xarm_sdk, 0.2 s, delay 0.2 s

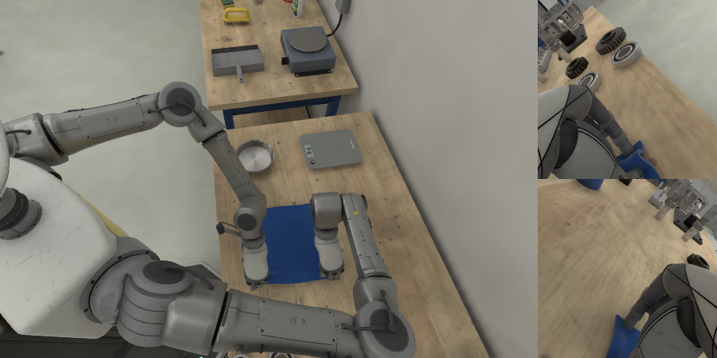R 421 -454 918, -2 -2 -100, -71 -70 3, 21, tips 14 25 134, 16 77 136, 6 47 80, -11 43 71. L 263 -281 916, -2 -2 -100, 71 70 -3, 7, tips 16 -34 132, 17 -67 133, 7 -47 75, -11 -44 67. Camera 140 -428 1807, 42 30 -86, 58 -82 0
right.set_servo_cartesian([421.0, -453.5, 917.5, 178.5, -0.1, -45.5])
right.set_gripper_position(169)
right.move_thumb(14.4, 25.4, 133.9)
right.move_index(16.0, 77.4, 135.6)
right.move_middle(6.5, 47.1, 80.2)
right.move_ring(-10.9, 43.3, 71.4)
left.set_servo_cartesian([262.8, -280.9, 916.0, -178.4, 0.1, 134.6])
left.set_gripper_position(56)
left.move_thumb(16.0, -33.9, 132.4)
left.move_index(17.4, -66.7, 133.1)
left.move_middle(7.3, -47.2, 75.0)
left.move_ring(-11.1, -43.6, 66.8)

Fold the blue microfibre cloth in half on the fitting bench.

right.set_servo_cartesian([421.0, -454.4, 914.2, 177.9, 0.0, -45.4])
right.set_gripper_position(85)
right.move_thumb(15.4, 33.2, 133.3)
right.move_index(16.6, 67.6, 134.7)
right.move_middle(6.4, 47.2, 80.4)
right.move_ring(-10.9, 43.3, 70.9)
left.set_servo_cartesian([262.0, -280.8, 912.1, -177.9, 0.3, 134.6])
left.set_gripper_position(0)
left.move_thumb(18.3, -56.3, 125.7)
left.move_index(20.3, -47.6, 126.9)
left.move_middle(7.3, -47.2, 69.8)
left.move_ring(-11.2, -45.2, 61.8)
